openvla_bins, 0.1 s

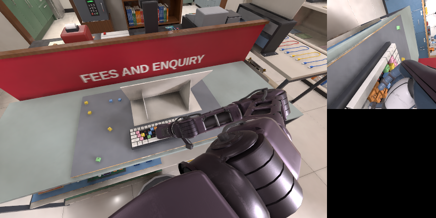R -1 119 608, -1 9 100, -97 24 -3, 14, tips 13 20 104, 12 57 105, 6 37 62, -8 34 55, -18 33 50. Base. Head -34 54. Camera 625, 0 -58 -81

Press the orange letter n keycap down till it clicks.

128 128 128 128 128 128 47 128 128 128 128 128 128 128 128 128 128 128 128 128 128 128 128 128 128 128 128
